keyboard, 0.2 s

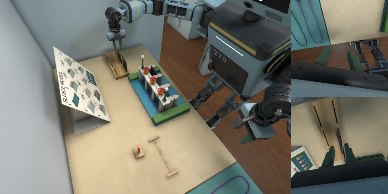R -179 611 893, 0 100 -1, 90 0 44, 29. L 359 525 236, 1 100 1, -6 0 100, 48. Base. Camera 757, 1 79 61, 100 -1 0

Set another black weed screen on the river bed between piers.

R> a1 x3
